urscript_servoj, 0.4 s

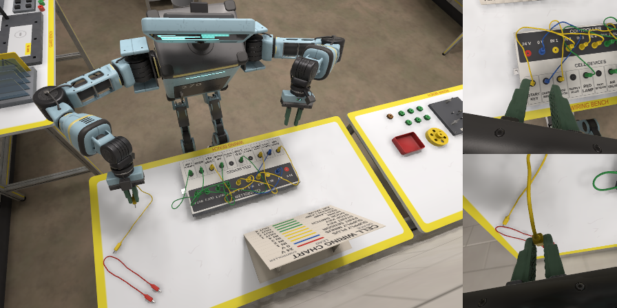R joints 134 68 -101 111 -107 72 47, 568 -379 179, 50 -6 -86, 4 100 -5, 12. L joints 138 65 -82 122 -85 87 -141, 474 266 282, 40 -15 -90, -35 -94 0, 28. Torso joints 381. Base. Camera 912 -181 1056, -42 20 -88, 31 95 7
servoj([2.3460, 1.1879, -1.7558, 1.9288, -1.8650, 1.2612, 0.8162]) # right
rq_move(228) # right
servoj([2.4161, 1.1282, -1.4326, 2.1380, -1.4819, 1.5199, -2.4532]) # left
rq_move(191) # left
set_torso([0.381])
set_base([0.000, 0.000, 0.0000])

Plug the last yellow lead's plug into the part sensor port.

servoj([2.3410, 1.1705, -1.7147, 1.9180, -1.7020, 1.2849, 0.5256]) # right
rq_move(255) # right
servoj([2.3760, 1.1289, -1.4047, 2.1419, -1.4962, 1.5246, -2.4517]) # left
set_torso([0.385])
